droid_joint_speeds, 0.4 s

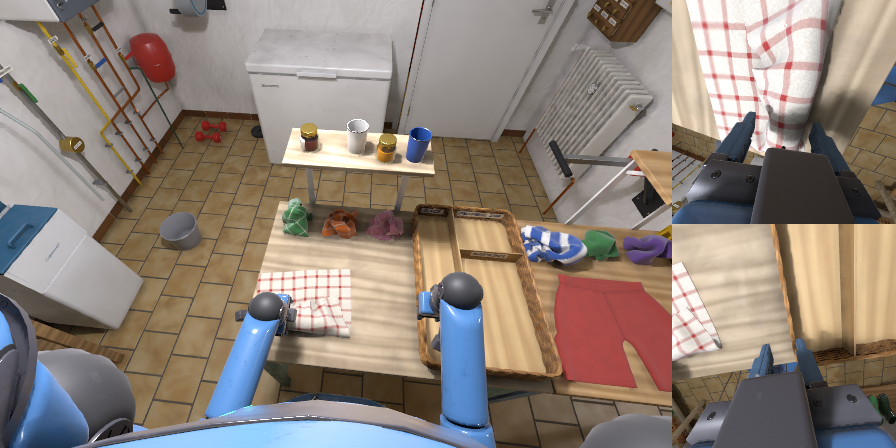R joints -2 -12 125 0 -105 3, 376 -205 172, 14 0 -99, -1 -100 0, 34. L joints -8 -19 110 -2 -77 -82, 368 184 63, 25 0 -97, -97 0 -25, 78. Torso joints 802. Base. Head 6 54. Camera 103 7 918, 58 6 -81, 10 -99 0

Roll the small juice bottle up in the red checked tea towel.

[0.00, 0.00, 0.00, 0.00, 0.00, 0.00, 0.63, 0.07, 0.37, -0.24, 0.07, -0.65, -0.08, 0.18, 0.000, 0.000, 0.000, 0.000, 0.00, 0.00]
